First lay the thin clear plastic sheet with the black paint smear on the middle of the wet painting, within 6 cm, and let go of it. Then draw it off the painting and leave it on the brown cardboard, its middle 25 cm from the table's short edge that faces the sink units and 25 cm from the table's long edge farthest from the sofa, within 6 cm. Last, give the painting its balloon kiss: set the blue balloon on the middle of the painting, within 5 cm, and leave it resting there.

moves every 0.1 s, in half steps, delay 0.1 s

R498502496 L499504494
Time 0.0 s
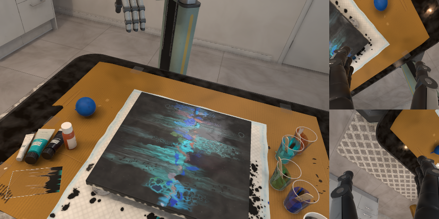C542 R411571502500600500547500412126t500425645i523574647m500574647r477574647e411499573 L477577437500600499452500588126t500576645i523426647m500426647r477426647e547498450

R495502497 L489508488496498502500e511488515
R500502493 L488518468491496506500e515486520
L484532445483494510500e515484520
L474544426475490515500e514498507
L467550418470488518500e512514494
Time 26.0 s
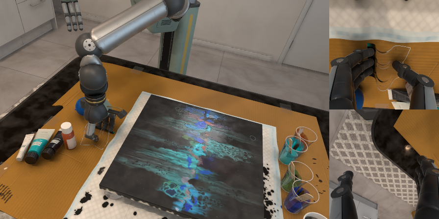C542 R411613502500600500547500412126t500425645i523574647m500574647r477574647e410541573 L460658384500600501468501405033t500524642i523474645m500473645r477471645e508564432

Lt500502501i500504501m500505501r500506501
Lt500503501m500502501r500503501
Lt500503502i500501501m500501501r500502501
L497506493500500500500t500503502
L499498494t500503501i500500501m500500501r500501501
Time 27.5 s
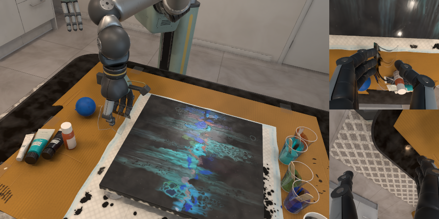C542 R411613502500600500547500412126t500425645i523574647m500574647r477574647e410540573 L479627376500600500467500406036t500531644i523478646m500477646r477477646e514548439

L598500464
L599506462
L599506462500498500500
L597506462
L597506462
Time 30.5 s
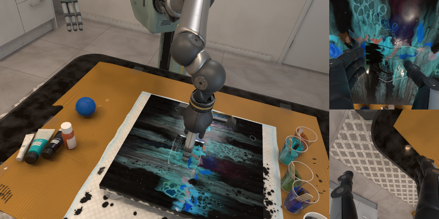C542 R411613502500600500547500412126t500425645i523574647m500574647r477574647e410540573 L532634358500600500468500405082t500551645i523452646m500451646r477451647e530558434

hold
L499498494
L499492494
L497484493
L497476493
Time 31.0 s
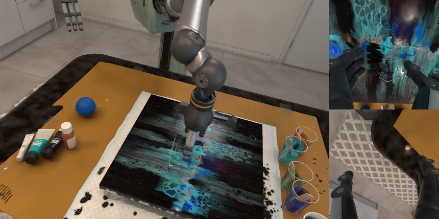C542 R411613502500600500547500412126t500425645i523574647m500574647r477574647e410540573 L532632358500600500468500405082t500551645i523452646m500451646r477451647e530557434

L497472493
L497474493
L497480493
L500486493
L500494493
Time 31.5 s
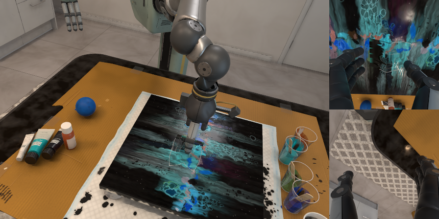C542 R411613502500600500547500412126t500425645i523574647m500574647r477574647e410540573 L532625358500600499468500405082t500551645i523452646m500451646r477451647e527555435

hold
L497504493
hold
hold
L497514491t500496500i500503500m500504500r500503500
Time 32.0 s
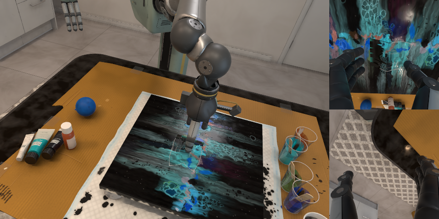C542 R411613502500600500547500412126t500425645i523574647m500574647r477574647e410540573 L532624358500600500468500405082t500551645i523452646m500451646r477451647e526554435

L498524489t500495500i500502500m500502500r500502500
L497536486t500488499i500506500m500506500r500505500
L495544482t500499500i500502500m500502500r500502500
L495540482t500496500i500504500m500504500r500504500
L496530485t500503500i500499500m500499500r500501500
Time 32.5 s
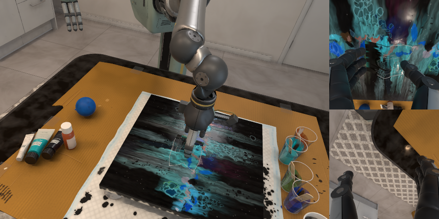C542 R411613502500600500547500412126t500425645i523574647m500574647r477574647e410540573 L532631356500600500468500405070t500544645i523456646m500456646r477455646e527558434

Lt500503500r500499500
Lt500503500r500499500
hold
hold
L498506492
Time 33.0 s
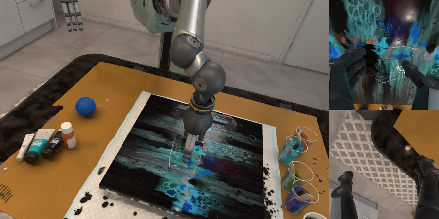C542 R411613502500600500547500412126t500425645i523574647m500574647r477574647e410540574 L532633356500600500468500405074t500546645i523455646m500455646r477455646e527559433

L498510492
L498512492
L497512493
L497514493
L497514493
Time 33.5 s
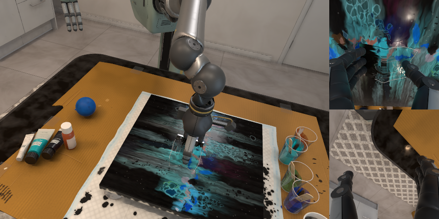C542 R411613502500600500547500412126t500425645i523574647m500574647r477574647e410540573 L532635356500600500468500405074t500546645i523455646m500455646r477455646e528560433

L499504494
hold
L498504489
hold
hold
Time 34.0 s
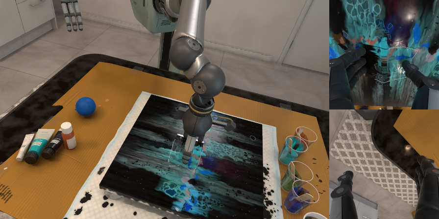C542 R411613502500600500547500412126t500425645i523574647m500574647r477574647e410540573 L532635356500600500468500405074t500546645i523455646m500455646r477455646e527560433

hold
Lt500497500i500503500m500503500r500503500
Lt500494500i500507500m500507500r500507500
Lt500490500i500510500m500510500r500510500
Lt500489500i500511500m500511500r500511500
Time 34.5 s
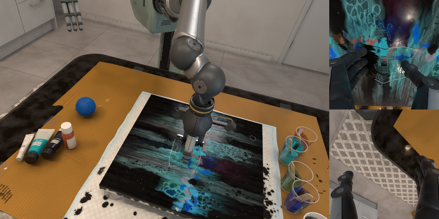C542 R411613502500600500547500412126t500425645i523574647m500574647r477574647e410540573 L532635356500600500468500405063t500542645i523461646m500461646r477461646e528560433

Lt500488500i500511500m500511500r500511500
Lt500488500i500511500m500511500r500511500
Lt500497500i500501500m500501500r500502500
Lt500493499i500503500m500503500r500504500
Lt500490497i500505499m500505499r500505499
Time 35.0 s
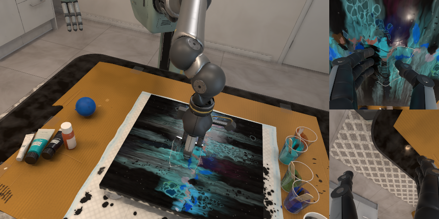C542 R411613502500600500547500412126t500425645i523574647m500574647r477574647e410540573 L532635356500600500468500405043t500532645i523471646m500471646r477471647e528560433

Lt500490498r500506499
L497502493t500492498i500505499m500505499r500505499
L497496493t500494499i500504500m500504500r500505500
L492492502t500495499i500504500m500504500
L479492520r500504500
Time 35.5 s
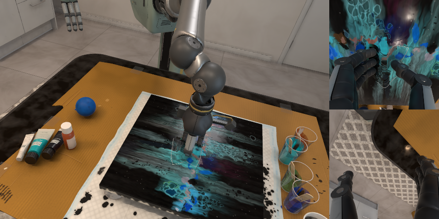C542 R411613502500600500547500412126t500425645i523574647m500574647r477574647e410540573 L532634356500600500468500405028t500522643i523477646m500477646r477476646e527560433

L467494538t500498500
L460498548t500500501
L457500551t500501501r500501500
L455502551t500501501
L451504556e546456539
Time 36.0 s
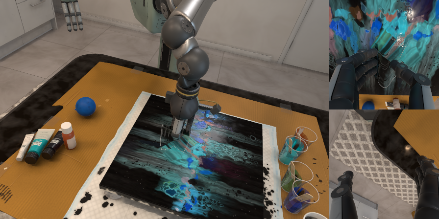C542 R411613502500600500547500412126t500425645i523574647m500574647r477574647e410540573 L521631370500600499468499405026t500522644i523478646m500479646r477478646e540550440

L446506564503500499500t500501500
L440504573t500501500m500500501
L438502576i500500501e538460543
L439502577e528458541
L437502580
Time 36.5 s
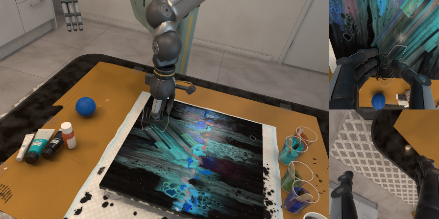C542 R411613502500600500547500412126t500425645i523574647m500574647r477574647e410540573 L505631391500600499468500405029t500524644i523478647m500478647r477478646e547542447

L435504579r500500501
L438504579
L438504579
L436504578r500501499
L436506578
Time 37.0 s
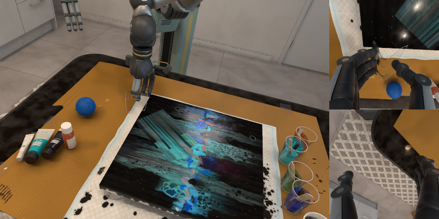C542 R411613502500600500547500412126t500425645i523574647m500574647r477574647e410540573 L490631412500600499468499405029t500524644i523478647m500478647r477478647e549541449

L436512578t500502501i500497500m500497500r500497500
L438520576
L524500465500500500500r500497500
Lt500501500
hold
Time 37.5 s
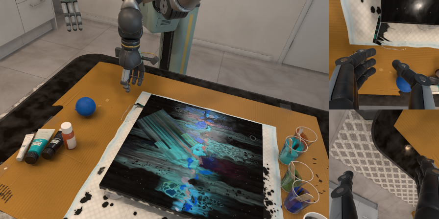C542 R411613502500600500547500412126t500425645i523574647m500574647r477574647e410540573 L485632419500600499469499405033t500526645i523475647m500475647r477475647e548542449

hold
hold
L502512494501502498500t500503500i500497500m500497500r500497500
L507522490499506497500t500506500i500494500m500494500r500494500
L511534488499510494500t500509500i500491500m500491500r500491500
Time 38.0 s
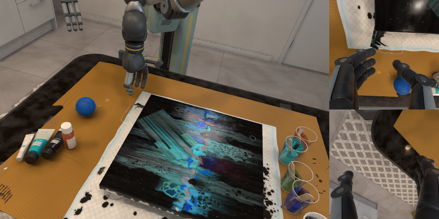C542 R411613502500600500547500412126t500425645i523574647m500574647r477574647e410540573 L486633419501600499467500406036t500528645i523474647m500474647r477474647e548542448

L513544485497512493500t500511500i500489500m500489500r500489500
L513546485497512493500t500512500i500489500m500488500r500489500
L512546486499510494500t500513500i500488500m500488500r500488500
L508546491501506496500t500510500i500491500m500491500r500491500
L503544495e508500503
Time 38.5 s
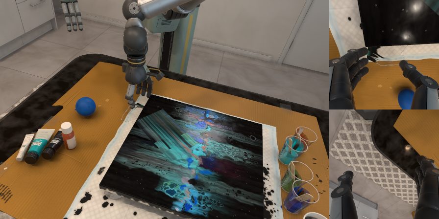C542 R411613502500600500547500412126t500425645i523574647m500574647r477574647e410540573 L490645416507600498458501409070t500544645i523457647m500456647r477457647e545546444

L501544496
L501542496
L499536494
L498526496
L498514496
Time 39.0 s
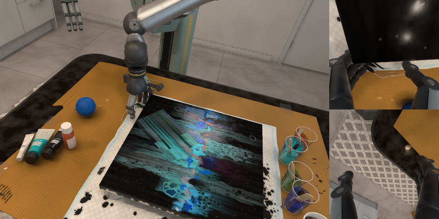C542 R411613502500600500547500412126t500425645i523574647m500574647r477574647e410540573 L490654415507600498458501409075t500547645i523455647m500454647r477454647e544549442

hold
hold
L497504498
hold
hold
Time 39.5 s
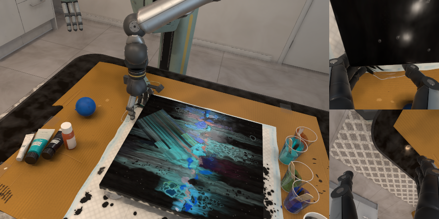C542 R411613502500600500547500412126t500425645i523574647m500574647r477574647e410540573 L491655415507600497458500409075t500547645i523455647m500454647r477454647e544550441

L495504497
hold
L497504498
hold
hold
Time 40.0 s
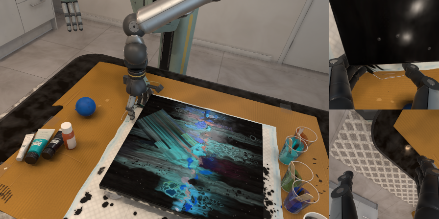C542 R411613502500600500547500412126t500425645i523574647m500574647r477574647e410540573 L490655415507600497458501409075t500547645i523455647m500454647r477454647e544550441

L497506498
L497510498
L498512496
L498514496
L497514498
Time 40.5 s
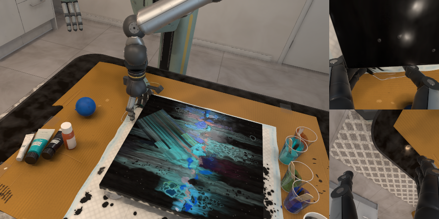C542 R411613502500600500547500412126t500425645i523574647m500574647r477574647e410540573 L490656415507600497458501409075t500547645i523455647m500454647r477454647e544551441

L497512498
L498504496
L498504496
hold
hold
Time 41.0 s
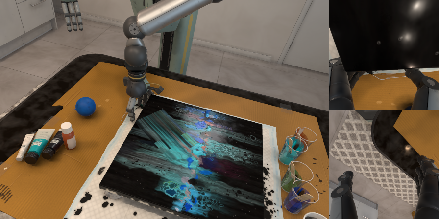C542 R411613502500600500547500412126t500425645i523574647m500574647r477574647e410540573 L490656415507600498458501409075t500547645i523455647m500454647r477454647e544551440

hold
hold
Lt500497500i500502500m500502500r500503500
Lt500494500i500506500m500506500r500507500
L495504497t500491500i500509500m500509500r500510500
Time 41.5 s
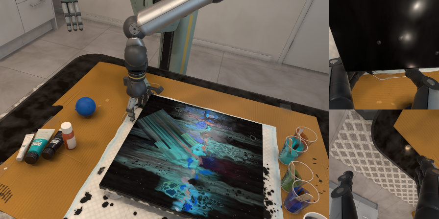C542 R411613502500600500547500412126t500425645i523574647m500574647r477574647e410540573 L491656416507600498458501409073t500546645i523455647m500455647r477455646e544551440

Lt500489499i500511499m500511499r500512500
Lt500489499i500511499m500511499r500512500
Lt500488500i500512500m500511500r500512500
Lt500488500i500512500m500511500r500512500
Lt500488500i500510500m500511500r500512500
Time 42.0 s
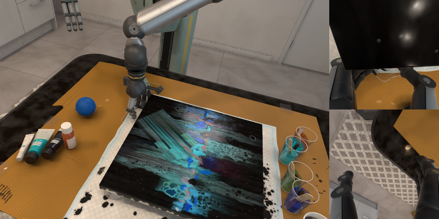C542 R411613502500600500547500412126t500425645i523574647m500574647r477574647e410540573 L490656415507600498458501409041t500531645i523473647m500472647r477471647e544551440

Lt500497500i500501500m500502500r500502500
Lt500494498i500503499m500503499r500504499
Lt500490498i500505499m500505499r500505499
Lt500491498
L497504498
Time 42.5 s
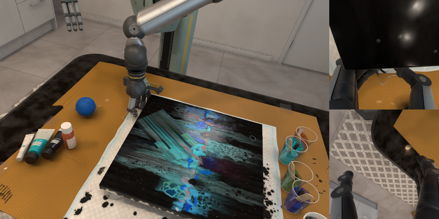C542 R411613502500600500547500412126t500425645i523574647m500574647r477574647e410540573 L490656415507600497458501409027t500523644i523479646m500478646r477477646e543551440

L497498498t500494498i500504499m500505499r500504499
L493490503r500504499
L483486515t500495499i500504499r500504499
L471488528i500503500m500503500
L460494540
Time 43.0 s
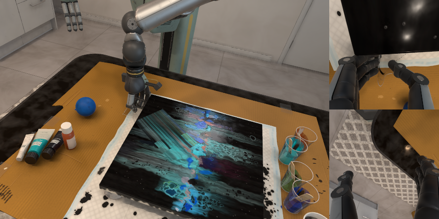C542 R411613502500600500547500412126t500425645i523574647m500574647r477574647e410540573 L488653418507600497458500409017t500517643i523483645m500482646r477481645e543550441

L455500547t500499500r500501500
L451502549t500501501m500501500
L450504551t500502501
L449504552t500502501i500500501
L449504552t500502501m500500501r500500501
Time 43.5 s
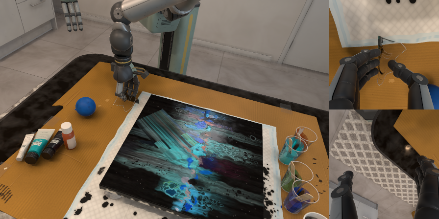C542 R411613502500600500547500412126t500425645i523574647m500574647r477574647e410540573 L476652432507600497458500409016t500517643i523484646m500483646r477482646e535547441

L449504552t500502501
L449506552
L448506554
L454510549m500501499
L463516535
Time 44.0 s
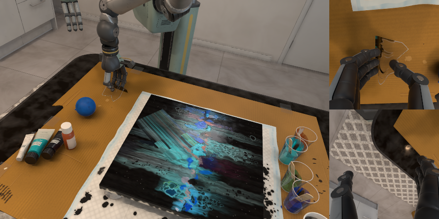C542 R411613502500600500547500412126t500425645i523574647m500574647r477574647e410540573 L462653448507600497458500409020t500520645i523483647m500482647r477481647e520543442

L474520523
L483518515
L491514506e502498501
L496508502e510498500
Le512492504
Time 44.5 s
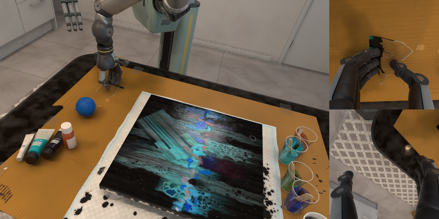C542 R411613502500600500547500412126t500425645i523574647m500574647r477574647e410540573 L457656453507600498458501409020t500521645i523483647m500482646r477481647e512544441

hold
hold
hold
hold
L499506497
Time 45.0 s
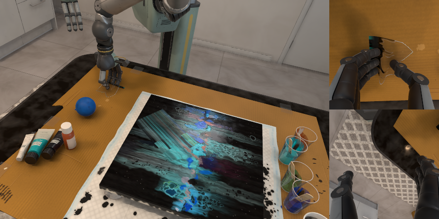C542 R411613502500600500547500412126t500425645i523574647m500574647r477574647e410540573 L457656453507600498458501409020t500521645i523483647m500482646r477481647e512544441

hold
L499504497
hold
hold
Li500500499
